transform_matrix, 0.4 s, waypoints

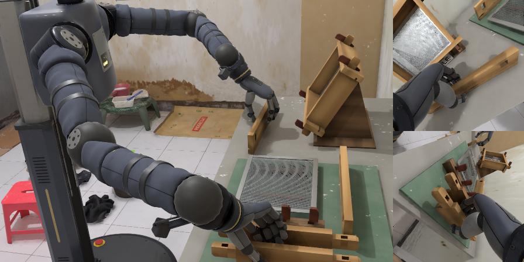R 529 -639 869, 49 -12 -87, 22 98 -1, 26, tips 15 26 124, 21 68 125, 4 66 125, -12 68 122, -28 70 109. L 578 -1 865, 0 0 -100, -96 29 0, 28, tips 15 -26 124, 21 -68 125, 4 -69 125, -12 -70 122, -28 -71 109. Camera 472 -1287 1413, -7 91 -41, 100 4 -8
right matrix: -0.846 0.218 0.486 0.529 0.185 0.976 -0.115 -0.639 -0.499 -0.007 -0.866 0.869; gripper: 0.026; thumb: 0.015 0.026 0.124; index: 0.021 0.068 0.125; middle: 0.004 0.066 0.125; ring: -0.012 0.068 0.122; little: -0.028 0.070 0.109
left matrix: -0.290 -0.957 -0.001 0.578 -0.957 0.290 0.002 -0.001 -0.002 0.001 -1.000 0.865; gripper: 0.028; thumb: 0.015 -0.026 0.124; index: 0.021 -0.068 0.125; middle: 0.004 -0.069 0.125; ring: -0.012 -0.070 0.122; little: -0.028 -0.071 0.109

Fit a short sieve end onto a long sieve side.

right gripper: 0.013; thumb: 0.015 0.032 0.124; index: 0.021 0.061 0.125; middle: 0.004 0.058 0.125; ring: -0.012 0.060 0.122; little: -0.028 0.062 0.109
left matrix: -0.290 -0.957 -0.001 0.578 -0.957 0.290 0.002 -0.001 -0.002 0.001 -1.000 0.866; gripper: 0.016; thumb: 0.015 -0.030 0.124; index: 0.021 -0.060 0.125; middle: 0.004 -0.061 0.125; ring: -0.012 -0.062 0.122; little: -0.028 -0.063 0.109
